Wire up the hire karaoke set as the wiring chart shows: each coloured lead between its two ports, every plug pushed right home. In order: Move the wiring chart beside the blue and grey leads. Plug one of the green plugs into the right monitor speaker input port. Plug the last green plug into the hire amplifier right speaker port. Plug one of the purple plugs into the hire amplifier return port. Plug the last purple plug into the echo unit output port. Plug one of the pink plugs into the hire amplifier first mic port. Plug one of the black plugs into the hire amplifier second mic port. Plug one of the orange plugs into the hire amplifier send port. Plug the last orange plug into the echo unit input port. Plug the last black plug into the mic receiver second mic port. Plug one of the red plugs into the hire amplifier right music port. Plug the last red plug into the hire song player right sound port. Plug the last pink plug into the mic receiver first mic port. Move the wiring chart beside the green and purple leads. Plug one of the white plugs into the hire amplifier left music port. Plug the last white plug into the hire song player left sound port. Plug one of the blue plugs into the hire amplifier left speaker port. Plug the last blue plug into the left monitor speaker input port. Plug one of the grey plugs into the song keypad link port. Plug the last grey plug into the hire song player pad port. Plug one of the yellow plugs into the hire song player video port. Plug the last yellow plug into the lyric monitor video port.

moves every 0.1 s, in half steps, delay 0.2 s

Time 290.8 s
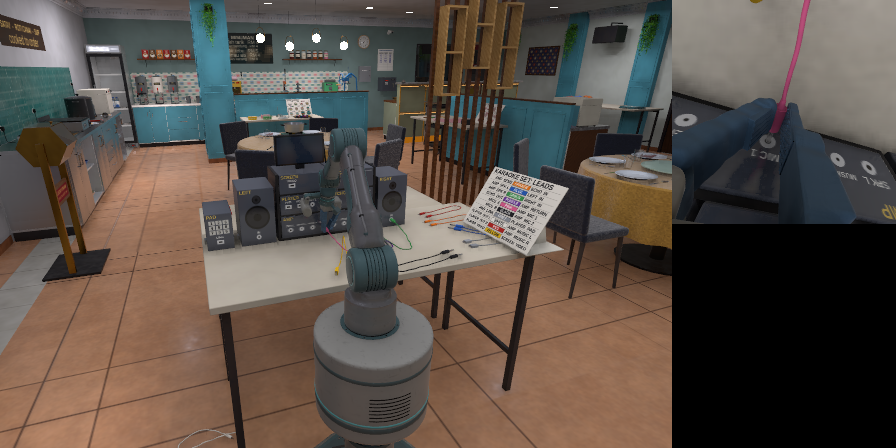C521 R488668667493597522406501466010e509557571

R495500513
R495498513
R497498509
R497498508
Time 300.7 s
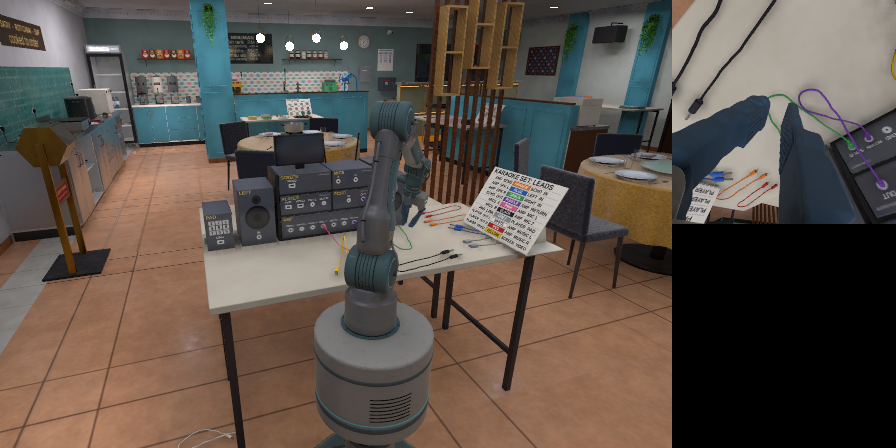C521 R570645623494595529421477557017e537534532

R583522494509530503500
R580524495512528502500
R579522494512528501500
R581522494512528501500
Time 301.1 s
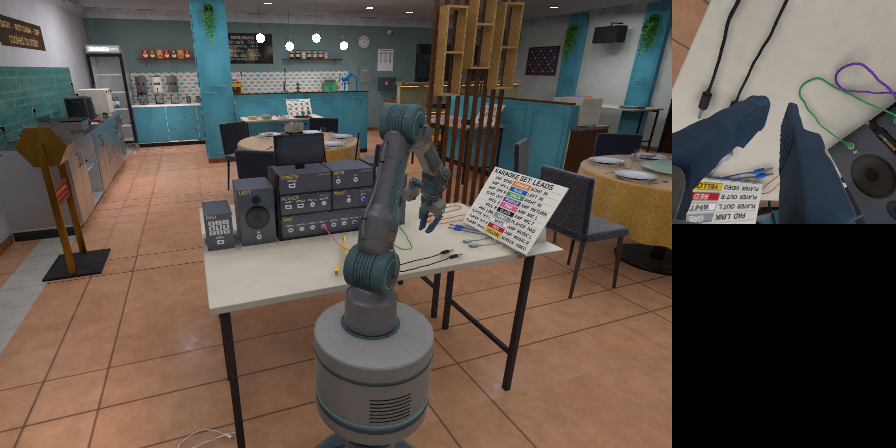C521 R588650622497593536436471571017e544536534

R581522496512528500500
R570528499511526501500
R555534504511522500500
R537538509508516501500
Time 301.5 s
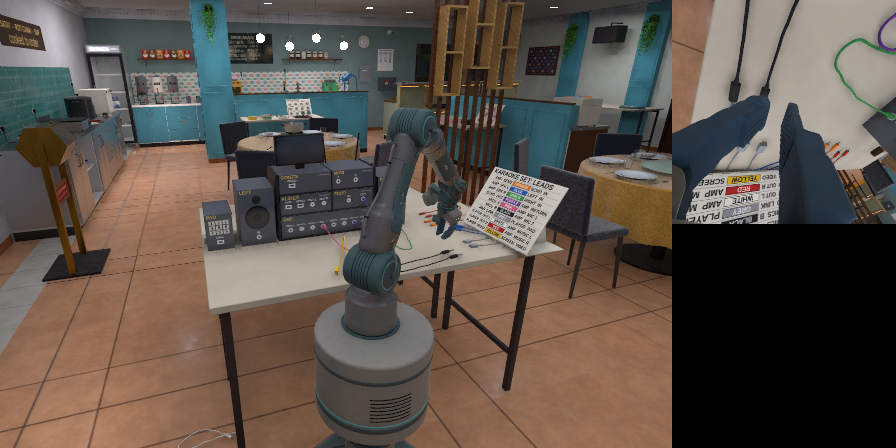C521 R605656622504590543452464580017e552539536

R521540513504510499500
R507536512
R497528512
R495514505
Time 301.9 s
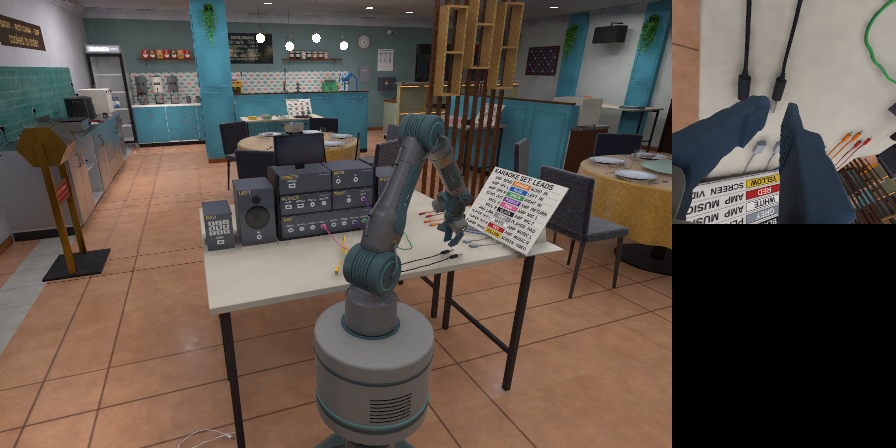C521 R612664624507588547461460583017e559544541

hold
hold
hold
R496502501
R495508503
